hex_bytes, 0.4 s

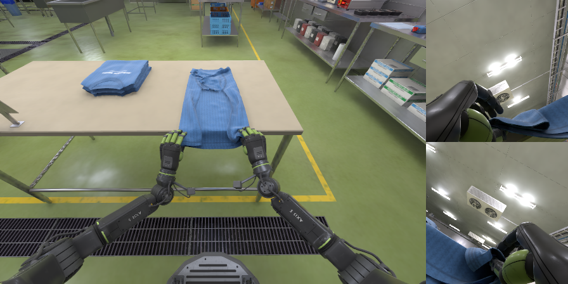R 114 456 461, -25 30 92, -8 -95 29, 0, tips 16 47 121, 18 61 126, 4 59 126, -12 49 120, -28 53 109. L -115 456 447, 26 6 96, -1 100 -6, 19, tips 15 -31 124, 21 -64 125, 4 -65 125, -12 -64 122, -28 -66 109. Base. Head 0 47. Camera 1262, 0 73 68, 100 0 0

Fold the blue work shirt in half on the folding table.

800800800800800800FFF8008008008008008008008008008008008008008008007FB8237E4800800800E4B8087C67F98008377F98008367FF8008398007FE839800800800800800800
